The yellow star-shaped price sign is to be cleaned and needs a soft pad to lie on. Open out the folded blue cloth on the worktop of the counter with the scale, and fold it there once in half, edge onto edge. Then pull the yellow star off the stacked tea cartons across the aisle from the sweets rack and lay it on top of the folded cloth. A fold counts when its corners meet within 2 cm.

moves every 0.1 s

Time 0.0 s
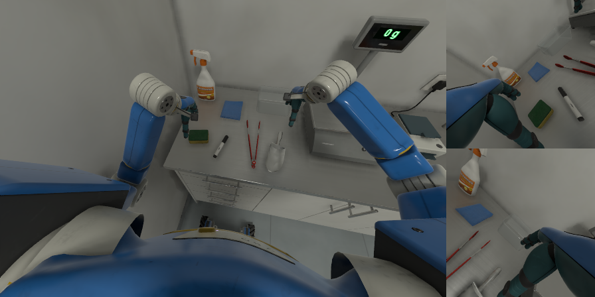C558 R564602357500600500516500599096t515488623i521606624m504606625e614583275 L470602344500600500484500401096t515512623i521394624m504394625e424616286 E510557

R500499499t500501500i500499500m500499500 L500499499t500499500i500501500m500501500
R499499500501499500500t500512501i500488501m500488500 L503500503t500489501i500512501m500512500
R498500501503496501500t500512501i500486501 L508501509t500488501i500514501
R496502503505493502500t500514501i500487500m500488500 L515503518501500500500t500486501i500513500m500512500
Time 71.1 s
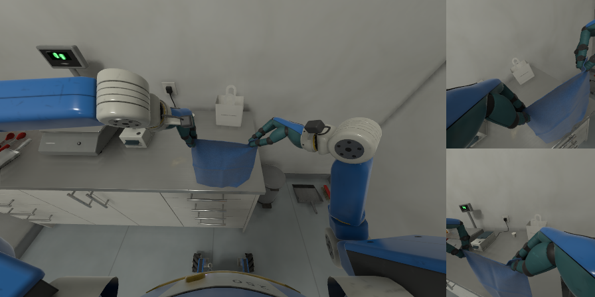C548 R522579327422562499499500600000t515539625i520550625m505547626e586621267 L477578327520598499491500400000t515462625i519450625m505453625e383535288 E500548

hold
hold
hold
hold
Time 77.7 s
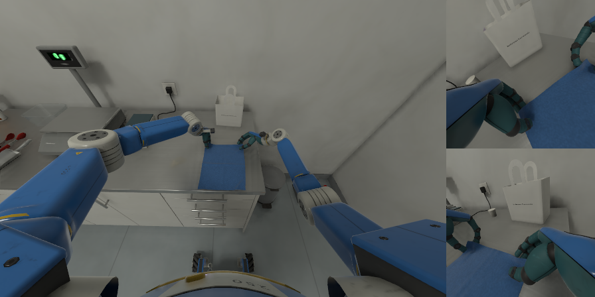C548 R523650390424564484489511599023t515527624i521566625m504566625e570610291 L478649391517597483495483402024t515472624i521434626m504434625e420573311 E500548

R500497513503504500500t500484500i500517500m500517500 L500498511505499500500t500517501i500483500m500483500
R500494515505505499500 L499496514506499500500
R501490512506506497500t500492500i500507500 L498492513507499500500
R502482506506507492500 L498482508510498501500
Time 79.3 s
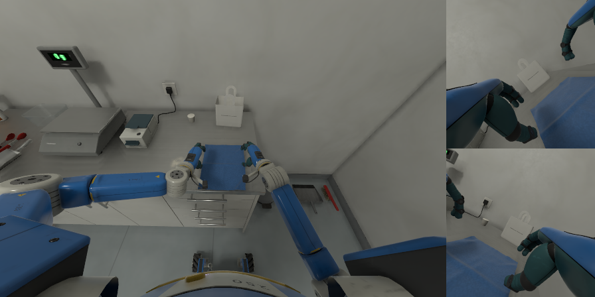C548 R524637358469580551500447585056t515511624i521582625m504582625e573631242 L475636355514582555489557418057t515489625i521418626m504417625e389585286 E500548

R497501455514501489500e495502446 L498506458514503501500e491520474
R497505459512500491500e495499451 L499511464510502501500e495519478
R498511464510500493500e488497454 L500516469507501501500e499518481
R498517468508500494500 L502519472506501500500e501518483
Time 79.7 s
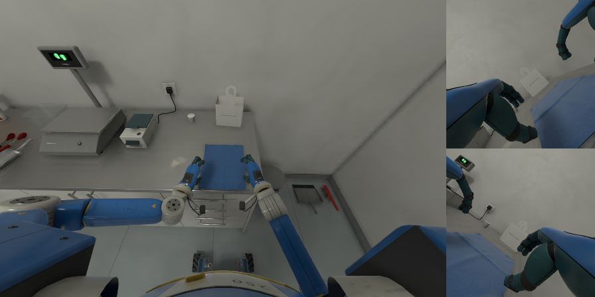C548 R523640342479574564493433574056t515511624i521582625m504582625e569631220 L474641341515574566487568428057t515489625i521418626m504417625e387592276 E500548

R498520469507500495500 L501520473505501500500
R497522469506501496500 L501520473505501501500
R497521469506501496500 L501518473505501501500
R498518474505500496500 L501516477504501500500
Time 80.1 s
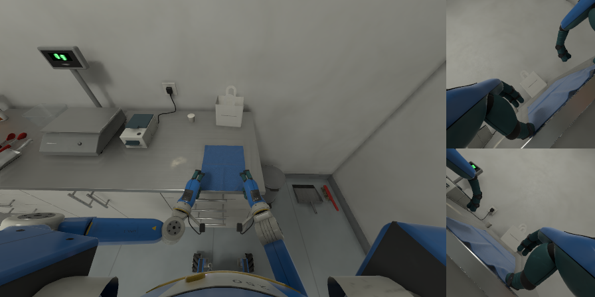C548 R522648330484568571489427567049t515519624i521582625m504582625e557627203 L475648331516568571486573434047t515479624i521418626m504417625e388599269 E500548

R500517480503500497500 L500515482503501500500t500508500
R501513489501500498500t500488501 L500511491t500515501
Rt500482502 L500508498t500521501
Rt500494500 Lt500508500
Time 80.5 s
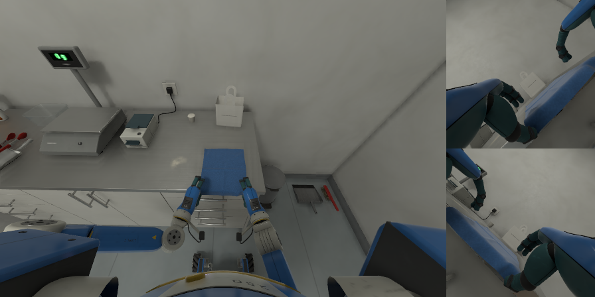C548 R522652326486567573487426566058t515509624i521582625m504582625e552624197 L475652327517567572485574435059t515491624i521418626m504417625e388602266 E500548

Rt499500500 Lt500500499
Rt500502500 Lt500497500
Rt500502500 L501498498
hold
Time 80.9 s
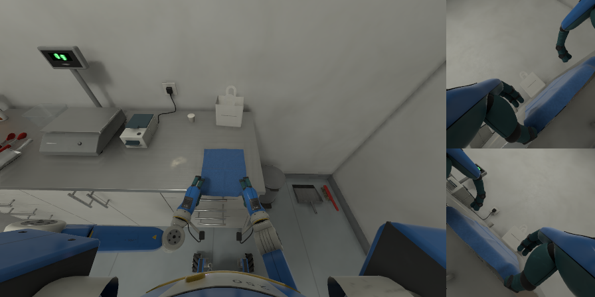C548 R522652326486567573487426566056t515511624i521582625m504582625e553624197 L475652327517567572485574435057t515489624i521418626m504417625e388602266 E500548

L501498499
Le501498503
hold
R501498499 L501499499
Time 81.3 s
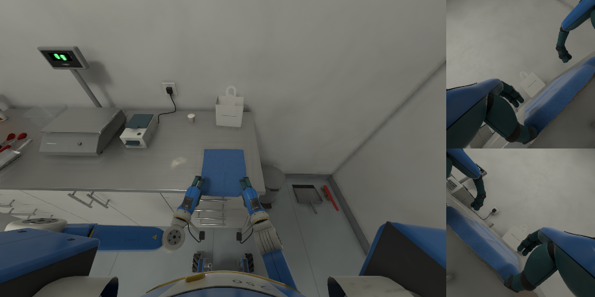C548 R522652326486567573487426566056t515511624i521582625m504582625e552624197 L475652327517567572485574435057t515489624i521418626m504417625e388602267 E500548

hold
hold
R501499499
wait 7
R501501493507500502500t500504500i500496500m500496500e515500498 L500501493507500499500t500496500i500504500m500504500
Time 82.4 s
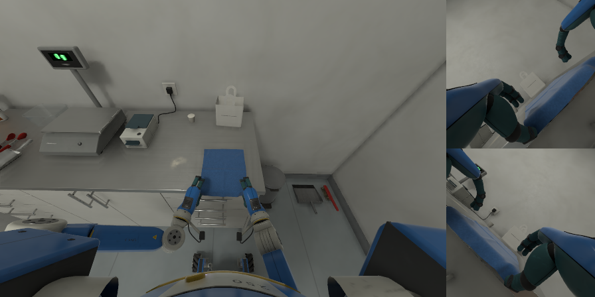C548 R522652326485567573487426566056t515511624i521582625m504582625e553624197 L475652327517566573485575436056t515489624i521418626m504417625e389602267 E500548

R501503486514499503500i500497500m500499500e530500498 L500503486514501497500i500502500m500501500
R506507482520501504500i500497500m500497500e541500502 L501506483517501496500i500503500m500503500
R513513480523503505500t500505500i500497500 L502509483518501495500t500495500i500503500m500502500
R514516483520502504500t500499500i500500501m500499500 L504511485518501495500t500501500i500501500m501500500
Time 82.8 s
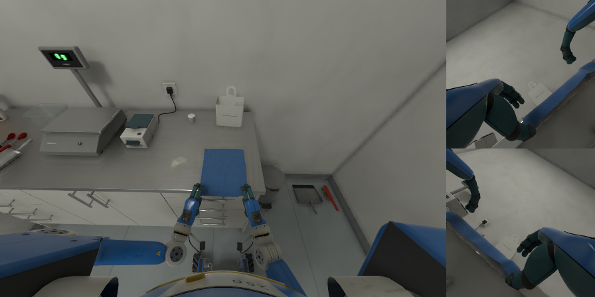C548 R523654320482545587491411544047t515516624i521578625m504579625e566624198 L475654321522545587490590457048t515484624i521422626m504421625e393608262 E500548

R506514486519499504500t500506500i500496500m500498500 L504513486518501496500t500494499i500504499m500502499
R504513487518499504500t500499500i500501500m500499500 L502513488517501496500t500501500i501500500m500501500
R503511489515499503500i500501500 L501511489515501496500i500499500
R501506493509499502500i500502500 L501507492509501497500i500498500
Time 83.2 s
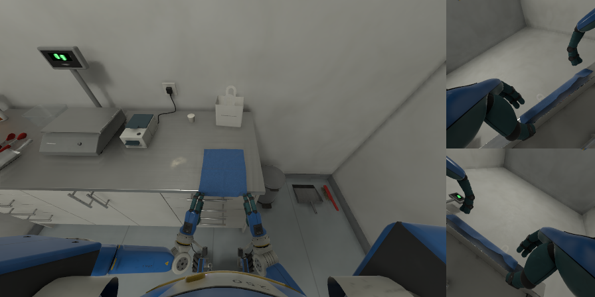C548 R524659315479522595495403522047t515516624i521578625m504578625e570626205 L476659316525522594495598479047t515484624i521422625m504422625e401617259 E500548

R501501497
hold
hold
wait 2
R500500500 L500499500
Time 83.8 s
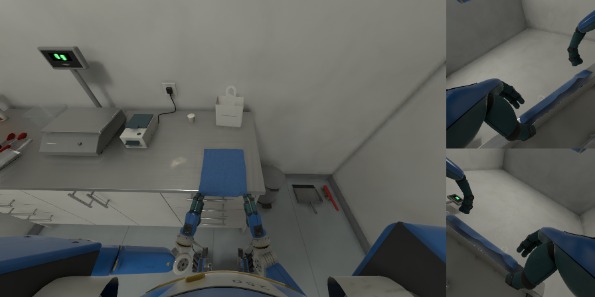C548 R524659315478521595495402521048t515515624i521579625m504578625e570627206 L476659316525521594495598479048t515484624i521422625m504422625e403618259 E500548

R499500500 L499499501
hold
L500499500
hold
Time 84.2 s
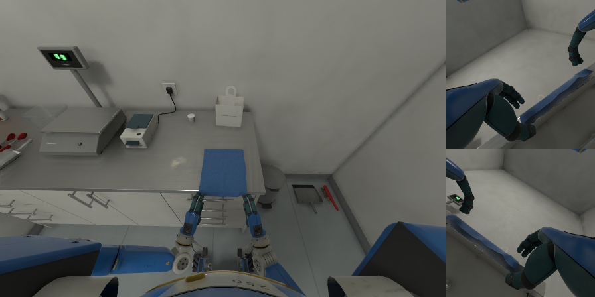C548 R524659315478521595495402521048t515515624i521579625m504578625e570627207 L476659317525521594495598479048t515484624i521422625m504422625e402617259 E500548

L501499499501500500500
R499498502t500502500i500499500m500499500 L499498502t500498500i500501500m500501500
R497495508t500507499i500495499m500498499 L497495508t500493500i500504500m500502500
R497494513t500503500i500498500m500499500 L496494513t500498500i500501500m500501500
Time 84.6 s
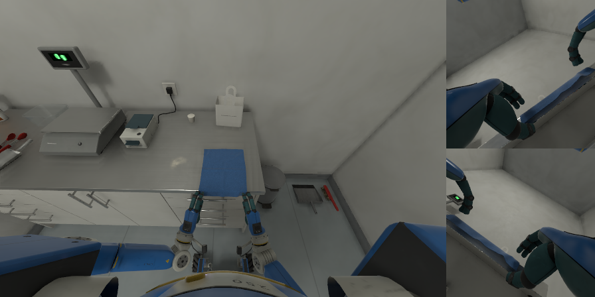C548 R523658318478521595495402521042t515519624i521576625m504577625e569627208 L475658319525520595495598480043t515481624i521424625m504423625e402617260 E500548

R497495514t500508499i500495500m500497500 L498495513t500492499i500505500m500503500
R498496512t500501500i500499500m500500501 L499496511t500498500i500502500m500501500
R500496508t500507499i500495499m500497499 L500496509t500492499i500505499m500503499
R501495504t500497501i500501500m500499500 L501495505t500503500i500499500m500501500
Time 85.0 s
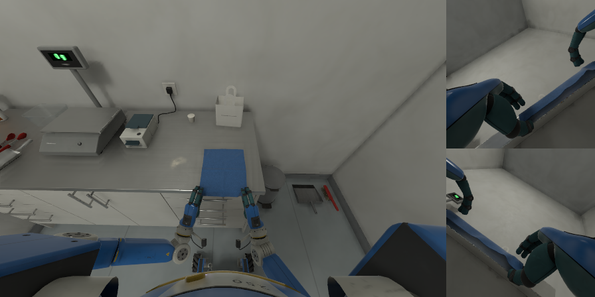C548 R523657323478521595495402521034t515524624i521572625m504575625e568629211 L475657324525520595495598480034t515476624i521428625m504425625e402616262 E500548

R501494500 L501494500i500499500
R500493497501500500500 L500493497t500505501
R500494495t500498500 L500494495
R500494495 L500494495
